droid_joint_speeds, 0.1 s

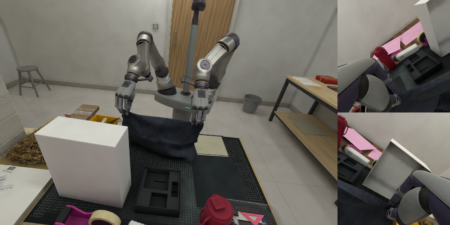R joints -18 42 89 -79 22 72, 700 -74 226, 18 2 -98, 98 12 18, 0, tips 15 39 137, 23 56 138, 6 56 139, -12 53 134. L joints -10 28 103 -76 36 84, 627 241 233, 6 1 -100, -93 -35 -6, 0, tips 16 -42 137, 23 -57 139, 5 -55 137, -12 -53 134. Camera 1281 368 654, -81 -31 -50, -40 91 7

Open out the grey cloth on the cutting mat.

[-0.06, 0.13, -0.43, -0.64, 0.18, 0.66, 1.00, 0.000, 0.000, 0.000, 0.000, 0.000, 0.000, 0.000, 0.000, 0.000, 0.000, 0.000, 0.000, -0.06, 0.09, -0.57, 0.03, 0.11, -0.28, 1.00, 0.000, 0.000, 0.000, 0.000, 0.000, 0.000, 0.000, 0.000, 0.000, 0.000, 0.000, 0.000]
